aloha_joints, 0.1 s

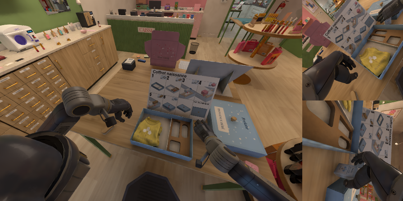R joints 81 55 -124 126 -8 -59 10, 434 -213 62, 51 -48 -71, 69 73 0, 64, tips 19 7 125, 21 87 126, 4 86 126, -12 99 119, -25 81 104. L joints 81 60 -67 138 70 -92 18, 339 209 193, 0 0 -100, -90 44 0, 15, tips 15 -32 125, 21 -62 125, 4 -62 126, -13 -62 122, -28 -64 109. Torso joints 577. Base. Head 14 48. Camera 109 20 617, 65 17 -74, 25 -97 0
[1.418, 1.040, -1.174, 2.417, 1.225, -1.606, 0.318, 0.16, 0.015, -0.032, 0.125, 0.021, -0.062, 0.125, 0.004, -0.062, 0.126, -0.013, -0.062, 0.122, -0.028, -0.064, 0.109, 1.421, 0.957, -2.166, 2.200, -0.134, -1.029, 0.172, 0.67, 0.019, 0.007, 0.125, 0.021, 0.087, 0.126, 0.004, 0.086, 0.126, -0.012, 0.099, 0.119, -0.025, 0.081, 0.104, 0.577, 0.000, 0.000, 0.000, 0.251, 0.830]

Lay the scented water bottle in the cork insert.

[1.418, 1.040, -1.174, 2.417, 1.225, -1.606, 0.317, 0.15, 0.015, -0.032, 0.125, 0.021, -0.061, 0.126, 0.004, -0.061, 0.126, -0.013, -0.062, 0.122, -0.028, -0.064, 0.109, 1.421, 0.959, -2.164, 2.202, -0.132, -1.030, 0.171, 0.66, 0.018, 0.008, 0.124, 0.021, 0.087, 0.126, 0.004, 0.086, 0.126, -0.012, 0.102, 0.120, -0.025, 0.081, 0.104, 0.577, 0.000, 0.000, 0.000, 0.251, 0.830]
